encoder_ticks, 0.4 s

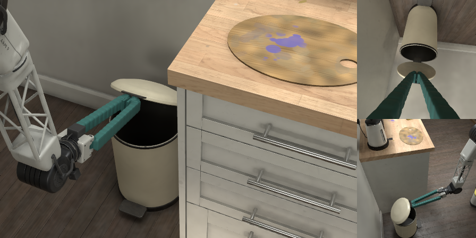R joints -53 57 119 8 -66 -1, 760 834 498, 67 66 -34, -70 71 0, 0. Torso joints 185. Camera 510 -252 1564, 24 65 -72, 93 -36 -1
1447,2702,3397,2141,1295,2042,0,185

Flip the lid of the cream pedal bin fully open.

1448,2699,3395,2140,1298,2041,1,185
